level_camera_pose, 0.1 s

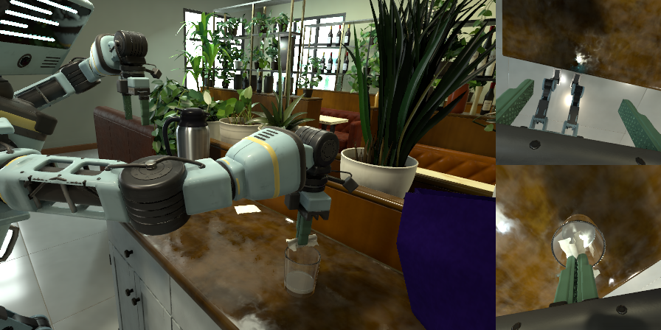R 132 344 562, -2 100 1, 21 1 -98, 2. L -333 152 893, 0 100 0, 68 0 -74, 110. Camera 476, 1 31 95, 100 -4 0
R533586391498600501521501402002 L417538473500600500568500426110

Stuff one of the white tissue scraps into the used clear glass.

R534586389498600501521501402000
